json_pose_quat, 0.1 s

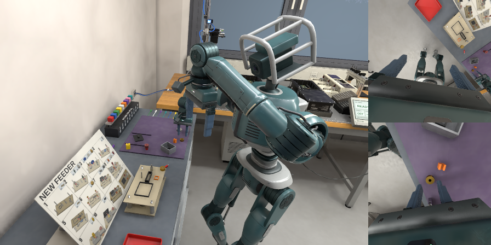R 180 -461 59, 0 0 -100, 81 -59 0, 37. L 403 105 476, 0 0 -100, 0 -100 0, 110. Base. Camera 721 656 824, -39 -79 -48, -91 41 5
{"right": {"position": [0.180, -0.461, 0.059], "rotation": [0.002, -0.891, -0.453, -0.002], "gripper": 0.037}, "left": {"position": [0.403, 0.105, 0.476], "rotation": [0.000, 1.000, 0.001, 0.000], "gripper": 0.110}, "base": [0.000, 0.000, 0.000]}

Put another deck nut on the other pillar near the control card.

{"right": {"position": [0.180, -0.461, 0.057], "rotation": [0.002, -0.889, -0.457, -0.002], "gripper": 0.033}}
